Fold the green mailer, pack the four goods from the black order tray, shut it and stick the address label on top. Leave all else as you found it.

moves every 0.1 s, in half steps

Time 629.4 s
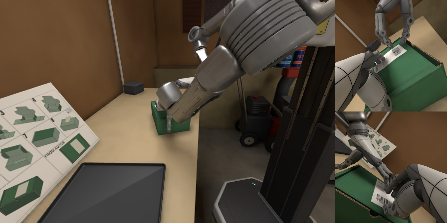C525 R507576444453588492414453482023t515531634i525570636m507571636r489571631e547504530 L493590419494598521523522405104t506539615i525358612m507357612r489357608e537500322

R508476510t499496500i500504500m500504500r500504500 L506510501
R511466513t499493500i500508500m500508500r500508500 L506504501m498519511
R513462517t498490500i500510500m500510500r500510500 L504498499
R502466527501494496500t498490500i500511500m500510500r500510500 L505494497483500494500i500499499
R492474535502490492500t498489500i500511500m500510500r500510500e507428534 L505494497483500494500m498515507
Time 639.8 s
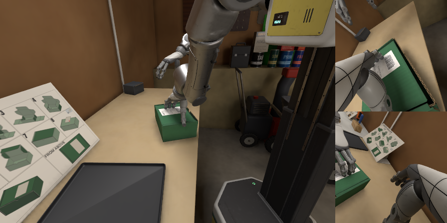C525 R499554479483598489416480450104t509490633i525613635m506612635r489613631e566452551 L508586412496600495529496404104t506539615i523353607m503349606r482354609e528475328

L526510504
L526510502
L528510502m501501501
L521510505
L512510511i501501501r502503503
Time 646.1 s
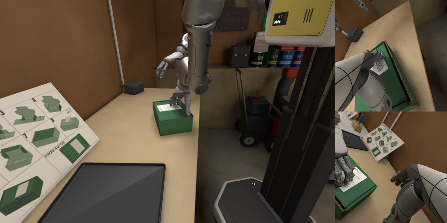C525 R499554479483598489416480450104t509490633i525613635m506612635r489613631e566452551 L514583421500599487527487405104t506539615i523352607m504349606r482352608e525467343

L509504477
L509504479
L509502479
L509502477m500502501
L509504477m500501501
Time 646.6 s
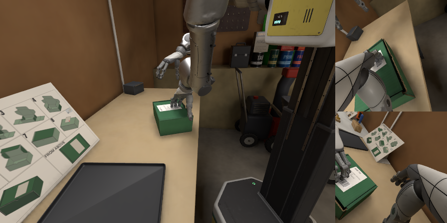C525 R499554479483598489416480450104t509490633i525613635m506612635r489613631e566452551 L515583416500599486527487405104t506539615i523352607m504350606r482352608e525467339

L509504477
L509502477
L509502477i500500501
L509504479
L509504479
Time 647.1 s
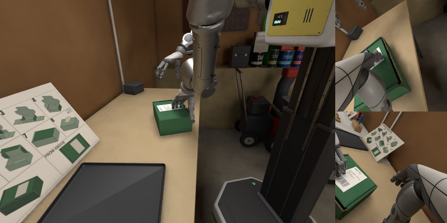C525 R499554479483598489416480450104t509490633i525613635m506612635r489613631e566452551 L517584411500599487527487405104t506539615i523351607m504349605r482352608e526467334

L504502480i500502501
L495502485
L486502489i500501501
L483504492
L483504492
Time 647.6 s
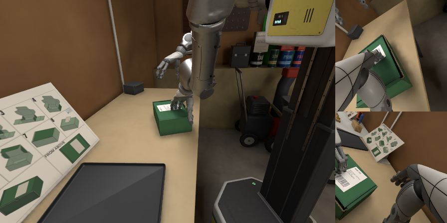C525 R499554479483598489416480450104t509490633i525613635m506612635r489613631e566452551 L514583409500599487526487404104t506539615i524352607m505349605r484352608e526467331

L482504490
L482504490
L481504492
L481504492
L484504490i500501501r498502501
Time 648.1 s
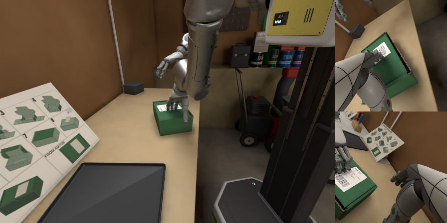C525 R499554479483598489416480450104t509490633i525613635m506612635r489613631e566453551 L509583407500599487526488404104t506539615i524352607m505349605r484352608e526467331

L484504490r498501501
L482504490
L482502490
L482504490r499502502
L483504492
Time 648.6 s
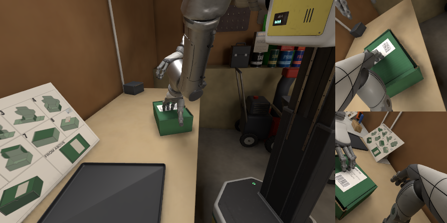C525 R499554479483598489416480450104t509490633i525613635m506612635r489613631e566453551 L505583406500599487526488404104t506539615i525351607m505349605r483352608e526466331

L483504492m499501501
L488504491
L494504492
hold
Lm500501501
hold
L501498496r499502501
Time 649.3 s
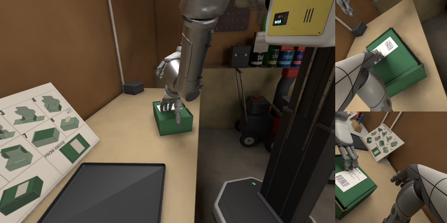C525 R499554479483598489416480450104t509490633i525613635m506612635r489613631e566453551 L502583405500599487526488404104t506539615i525351607m505349605r484352608e526466331

L501486494
L501470494r499501501
L505454495r500499500
L508448490500498500500
L511452478504494501500
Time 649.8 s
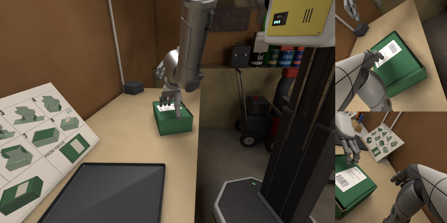C525 R499554479483598489416480450104t509490633i525613635m506612635r489613631e566452551 L503575404501599486528486405104t506539615i524352608m505350606r483352608e526456331

L514454466508490502500
L514456458508490502500
L514456458508490502500
L515456460510490502500
L517456461510488502500
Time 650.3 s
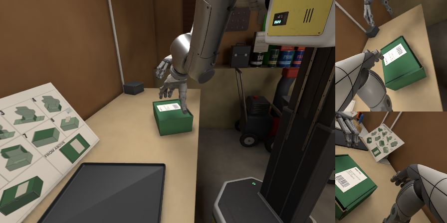C525 R499554479483598489416480450104t509490633i525613635m506612635r489613631e566452551 L505564395499600492536493407104t506539615i524352608m505350606r483352608e532451312

L517458459510488502500
L515458458510488502500
L516458456510490502500
L515460458508490500500
L514466464508492500500
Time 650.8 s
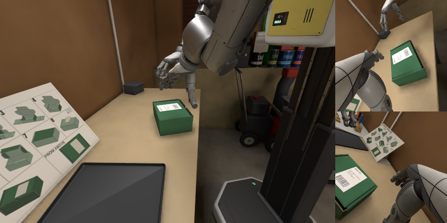C525 R499554479483598489416480450104t509490633i525613635m506612635r489613631e566452551 L509552384497600501546503411104t506539615i524352608m505350606r483352608e542449293

L512470472506492501500
L511476478504494501500
L507484485
L506494493502500500500
hold
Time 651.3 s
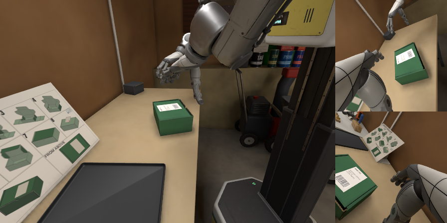C525 R499554479483598489416480450104t509490633i525613635m506612635r489613631e566452551 L512546379496600506551507414104t506539615i524352608m505350606r483352608e548447286

hold
hold
hold
L502498498
hold
